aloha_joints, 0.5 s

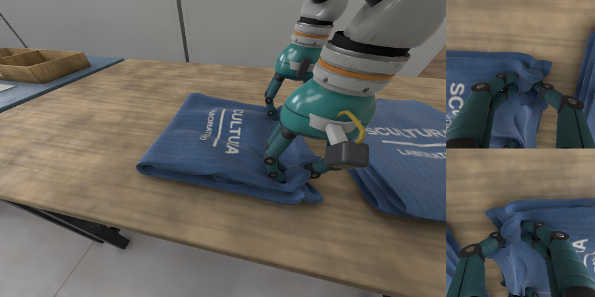R joints 73 33 -73 107 72 -85 -14, 362 -13 23, 0 6 -100, -18 98 6, 19, tips 0 -27 146, 12 10 146, -12 8 148. L joints 87 18 -80 53 -95 81 -27, 543 20 24, 0 6 -100, 18 -98 -6, 23, tips 0 29 146, 12 -12 147, -12 -10 147. Torso joints 487. Base. Head 22 45. Camera 182 31 226, 66 26 -71, 37 -93 0
[1.519, 0.313, -1.402, 0.918, -1.656, 1.410, -0.474, 0.18, 0.000, 0.029, 0.146, 0.012, -0.012, 0.147, -0.012, -0.010, 0.147, 1.278, 0.579, -1.275, 1.865, 1.256, -1.486, -0.237, 0.15, 0.000, -0.027, 0.146, 0.012, 0.010, 0.146, -0.012, 0.008, 0.148, 0.487, 0.000, 0.000, 0.000, 0.384, 0.785]

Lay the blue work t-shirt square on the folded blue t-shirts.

[1.515, 0.313, -1.404, 0.918, -1.658, 1.403, -0.474, 0.00, 0.000, 0.004, 0.137, 0.012, 0.007, 0.139, -0.012, 0.009, 0.138, 1.275, 0.578, -1.282, 1.861, 1.250, -1.486, -0.238, 0.00, 0.000, -0.002, 0.136, 0.012, -0.006, 0.138, -0.012, -0.011, 0.138, 0.486, 0.000, 0.000, 0.000, 0.385, 0.785]
